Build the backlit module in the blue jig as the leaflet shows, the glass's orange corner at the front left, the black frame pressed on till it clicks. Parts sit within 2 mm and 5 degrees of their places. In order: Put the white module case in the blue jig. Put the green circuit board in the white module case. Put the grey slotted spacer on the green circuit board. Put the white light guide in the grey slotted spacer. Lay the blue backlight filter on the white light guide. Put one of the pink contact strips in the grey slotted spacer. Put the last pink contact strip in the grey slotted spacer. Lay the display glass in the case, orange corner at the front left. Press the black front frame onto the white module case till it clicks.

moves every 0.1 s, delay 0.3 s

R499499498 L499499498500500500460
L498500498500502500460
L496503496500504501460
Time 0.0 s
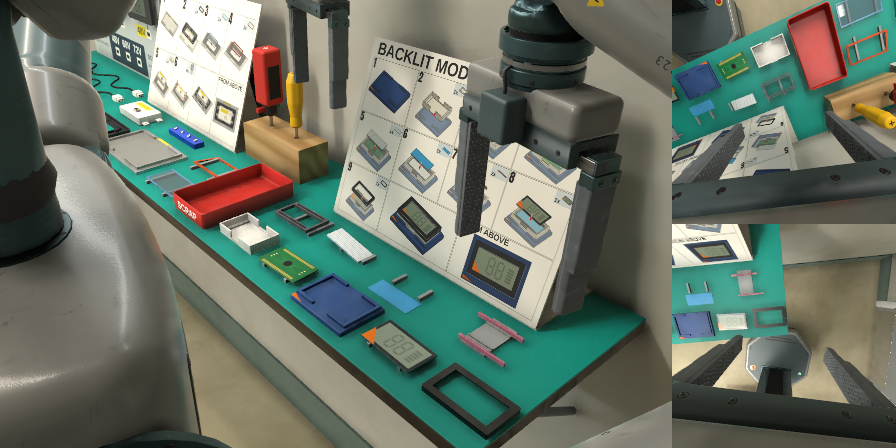C530 R539583370500600500542500409128e582550306 L493583493500600500457500590128e410520475

L492506494500508501476
L488510492499511502500
L485514489499516503500
L482518488499519504500
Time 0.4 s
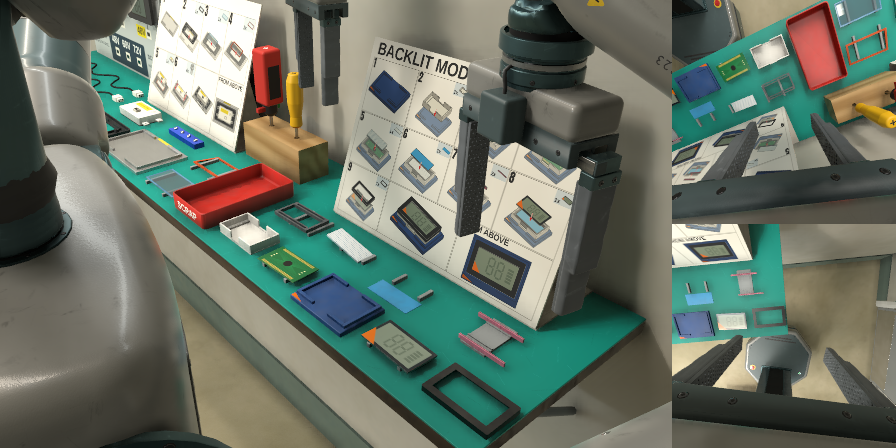C530 R539583370500600500542500409128e582550306 L492584493500600500460500592070e409520475

L481520487499521504500
L480521486499522504500
L479522486500523505500
L479522487500523505500
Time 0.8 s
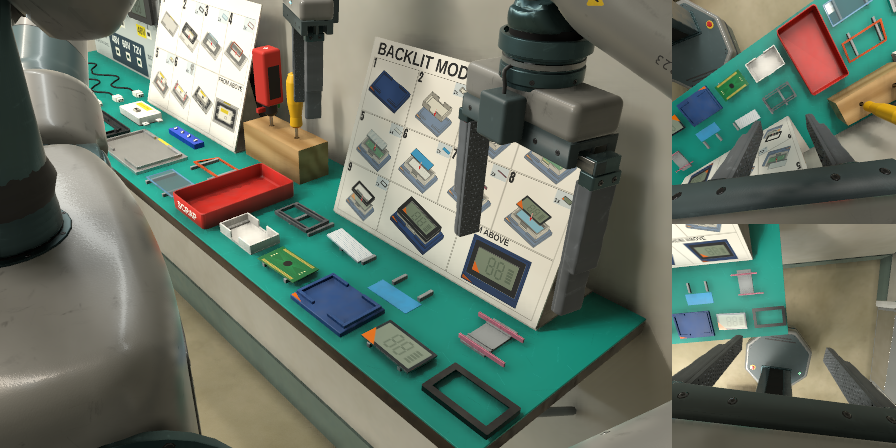C530 R539583370500600500542500409128e582550306 L488589490496600499477500597068e406524476

L480522487500523505500
L480522487500522505500
L481523488501522504500
L481523488501523504500
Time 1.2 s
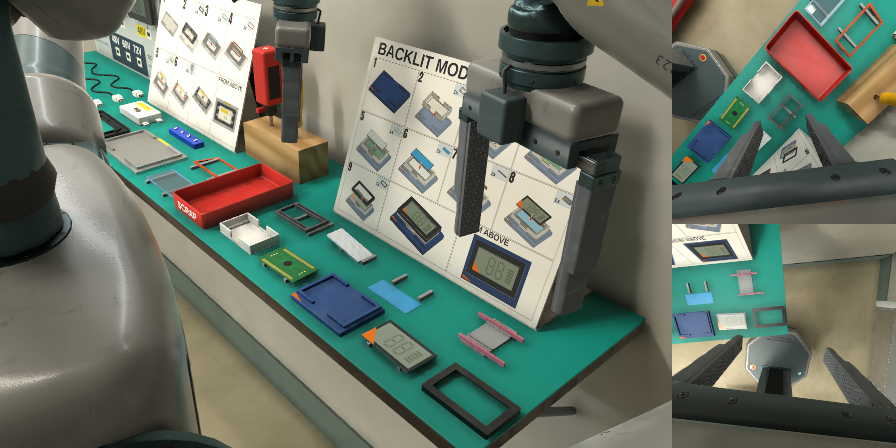C530 R539583370500600500542500409128e582550306 L481597485491600500504500600068e402531478

L481523489501523504500
L482523489502523505500
L482524489502522505500
L483524489502522504500e493528504
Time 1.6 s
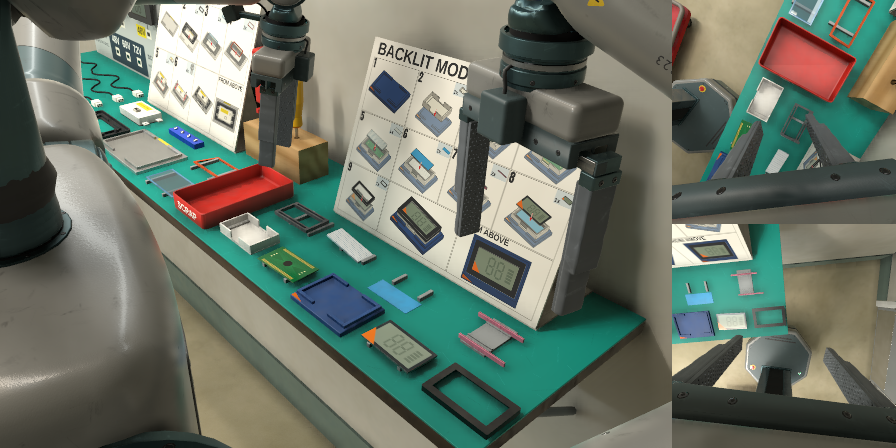C530 R539583370500600500542500409128e582550306 L475605482487599504530500595068e399538480

L483525490502522504500e492531504
L483525491503523504500e491530503
L485523492503521503500e492519500
L488521492503519503500e492513500
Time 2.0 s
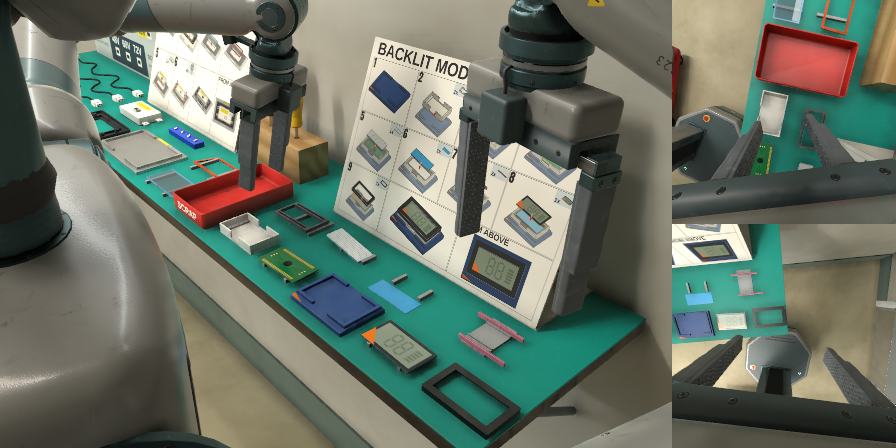C530 R539583370500600500542500409128e582550306 L469613478484598510554500584068e396547481

L491516494502515502500e494502498
L492512495502512502500e495497498
R500500499 L494507497e496494498
Le498496499
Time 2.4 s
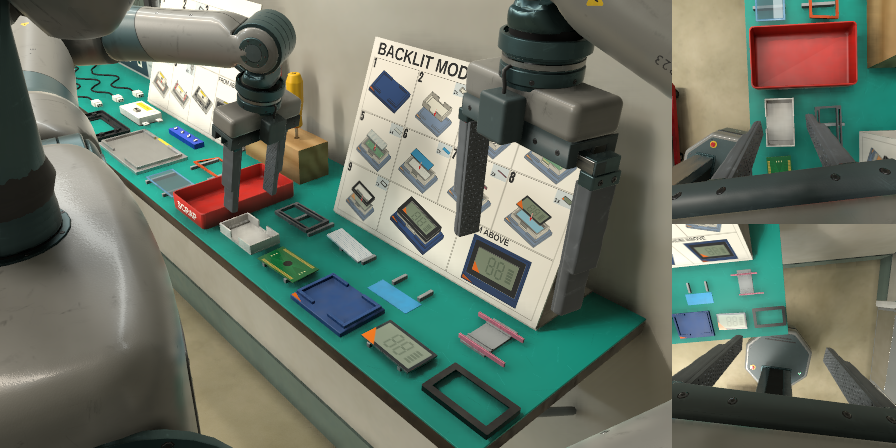C530 R539583370500600500542500409128e582550306 L465621476484597518573500569068e393556481

L498501498500501500500
hold
hold
hold
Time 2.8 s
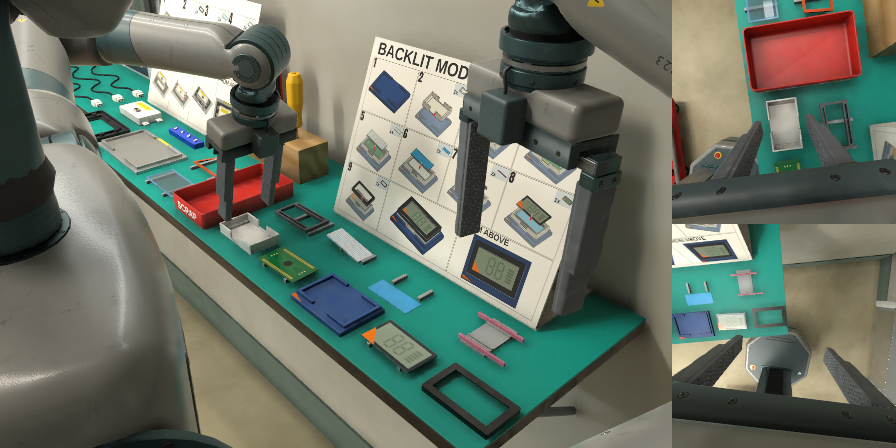C530 R539583370500600500542500409128e582550306 L463624475484597520578500563068e391554481

hold
hold
L498498499
L498497498
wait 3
L499501499
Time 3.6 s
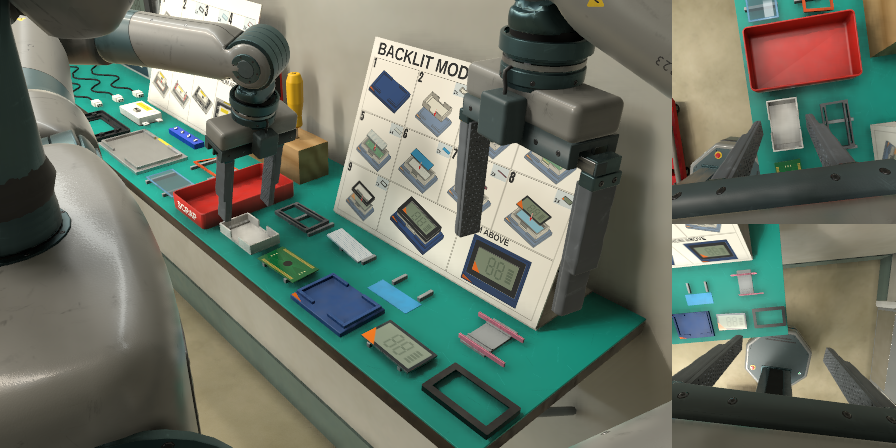C530 R539583370500600500542500409128e582550306 L463624475484597520578500562068e391554480

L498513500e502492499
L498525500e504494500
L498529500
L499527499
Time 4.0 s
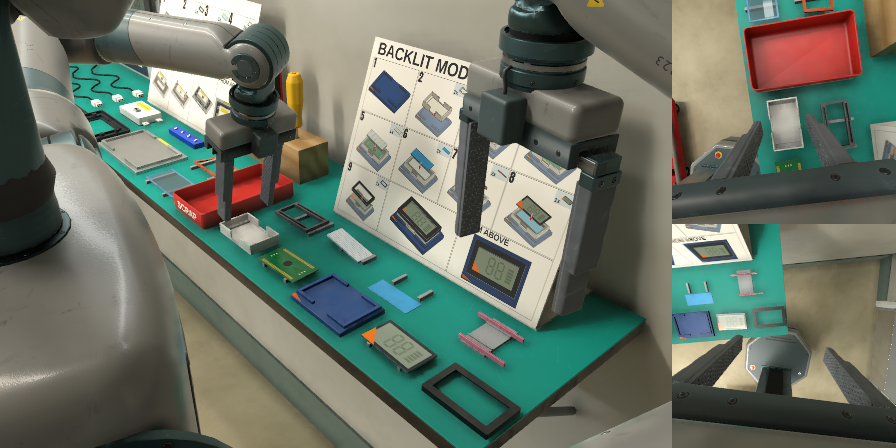C530 R539583370500600500542500409128e582550306 L463624475484597520578500562068e391554480

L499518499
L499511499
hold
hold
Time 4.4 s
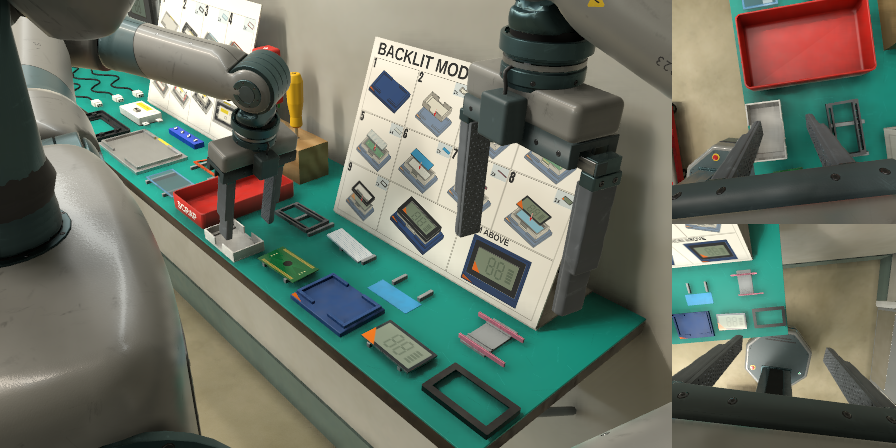C530 R539583370500600500542500409128e582550306 L462634475484597520578500562068e392553481

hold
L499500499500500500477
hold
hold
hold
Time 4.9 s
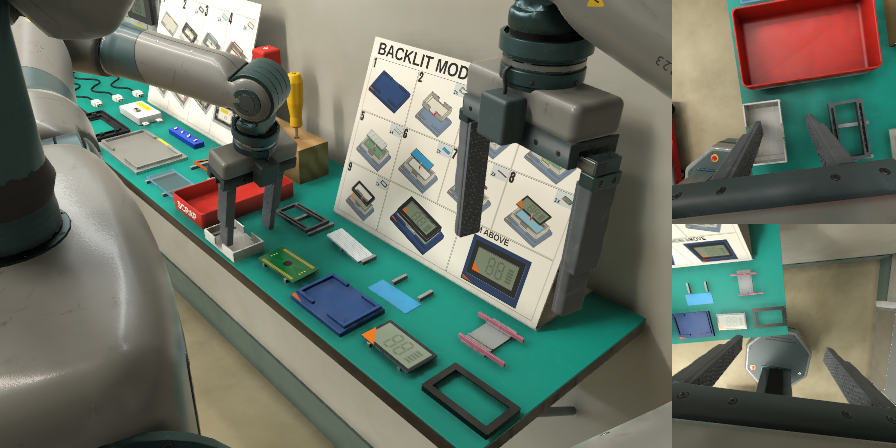C530 R539583370500600500542500409128e582550306 L462636475484597520578500562068e392555481

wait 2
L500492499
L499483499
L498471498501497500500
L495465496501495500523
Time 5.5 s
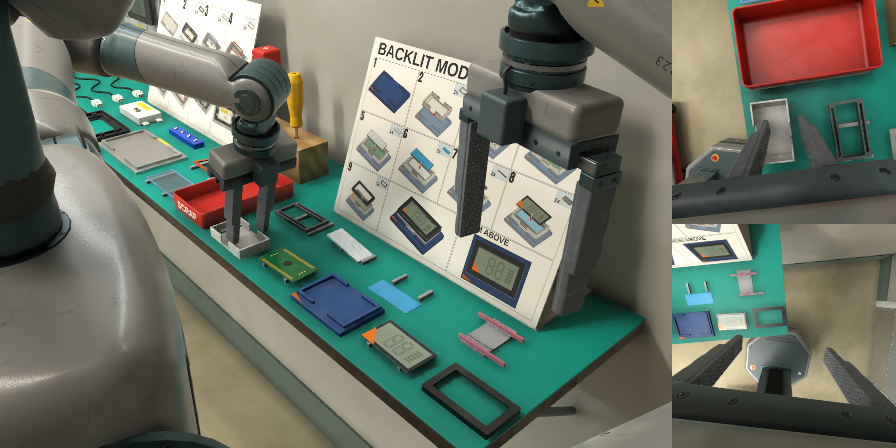C530 R539583370500600500542500409128e582550306 L462636475484597520578500562045e392555481

L492476492501494500500
L489491491500494500500
L490501492
L494502496
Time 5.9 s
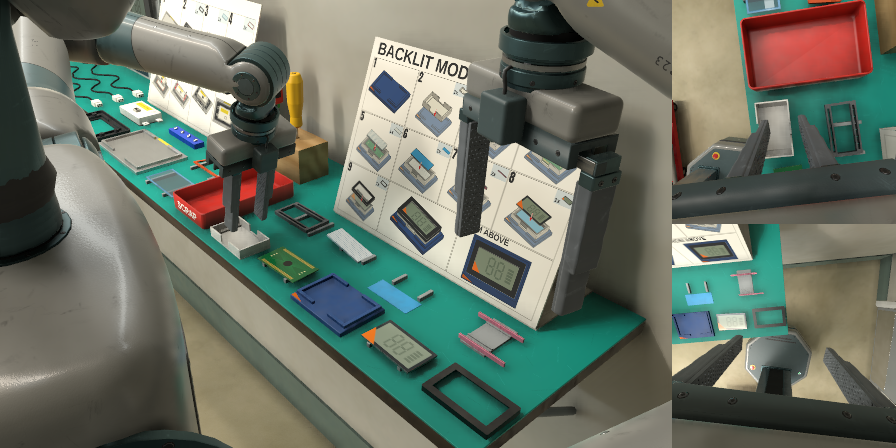C530 R539583370500600500542500409128e582550306 L462629475483597520577500564047e391550480

hold
hold
hold
hold
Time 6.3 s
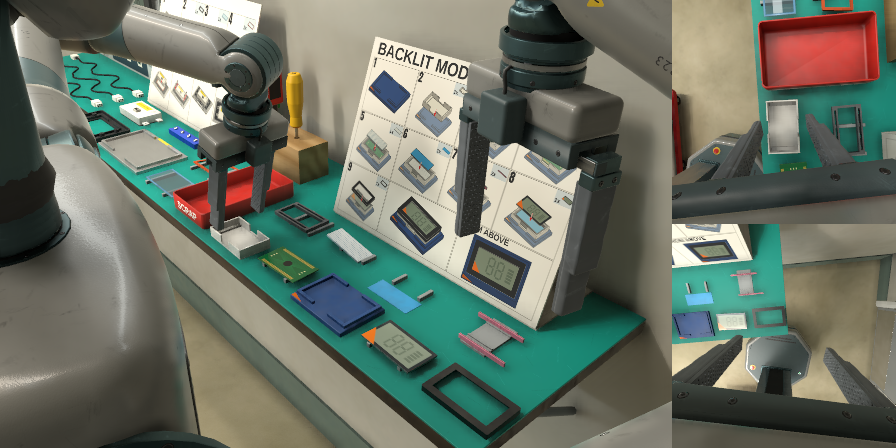C530 R539583370500600500542500409128e582550306 L459627473482597519573500568068e390546478

hold
L499502497500503500500
L499506496500505500500
L499510496500507500500
L500512497500508500500
L500515498
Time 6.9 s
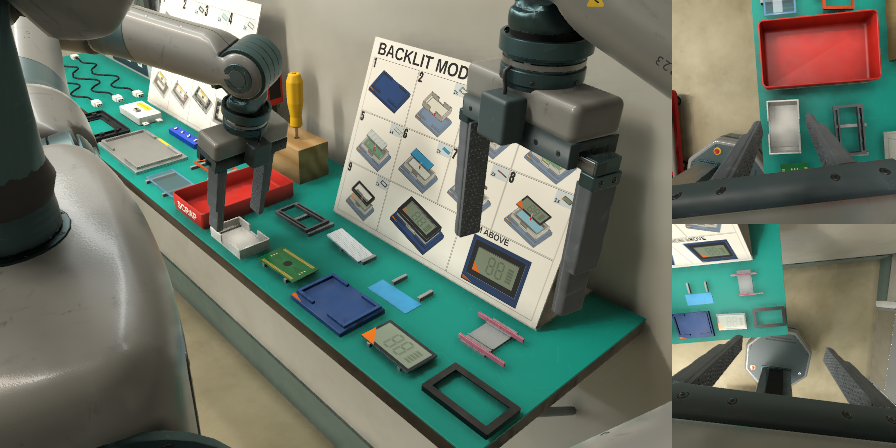C530 R539583370500600500542500409128e582550306 L459627472482597519574500567068e390546478

L500518499
L499515499
L499510499
hold
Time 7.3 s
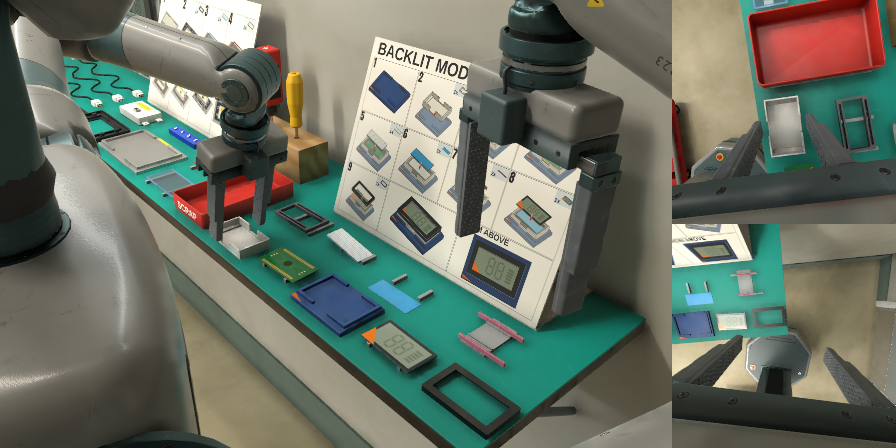C530 R539583370500600500542500409128e582550306 L459632472484597520579500561068e390548479

hold
hold
L499499499500500499477
hold
